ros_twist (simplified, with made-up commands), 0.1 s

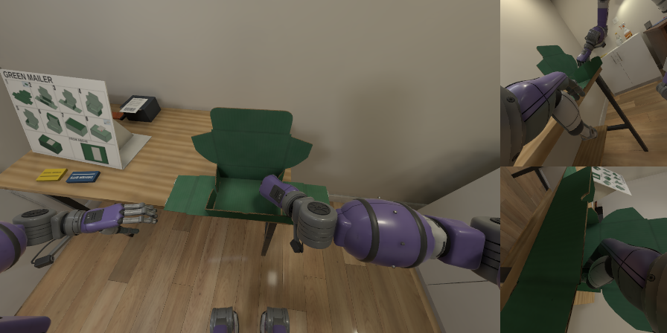R 441 -84 843, 66 -27 -71, 46 88 10, 0, tips 12 47 121, 16 57 127, 7 45 63, -10 43 56. L 334 329 791, 15 -53 -83, -23 80 -55, 74, tips 15 -2 124, 21 -92 126, 4 -91 125, -13 -92 122. Base. Head 0 52. Camera 161 0 1308, 62 0 -79, 0 -100 0

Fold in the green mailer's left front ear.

right_twist: {linear: {x: 0.000, y: 0.000, z: 0.000}, angular: {x: 0.00, y: 0.00, z: 0.00}}
right_gripper: {position: 0.000}
right_thumb: {thumb_x: 0.000, thumb_y: 0.000, thumb_z: 0.000}
right_index: {index_x: 0.000, index_y: 0.000, index_z: 0.000}
right_middle: {middle_x: 0.000, middle_y: 0.000, middle_z: 0.000}
right_ring: {ring_x: 0.000, ring_y: 0.000, ring_z: 0.000}
left_twist: {linear: {x: 0.002, y: -0.045, z: -0.109}, angular: {x: -0.57, y: -0.13, z: 0.16}}
left_gripper: {position: 0.074}
left_thumb: {thumb_x: 0.000, thumb_y: 0.000, thumb_z: 0.000}
left_index: {index_x: 0.000, index_y: 0.000, index_z: 0.000}
left_middle: {middle_x: 0.000, middle_y: 0.000, middle_z: 0.000}
left_ring: {ring_x: 0.000, ring_y: 0.000, ring_z: 0.000}
cmd_vel: {linear: {x: 0.000, y: 0.000}, angular: {z: 0.00}}
head: {pan: 0.00, tilt: 0.00}
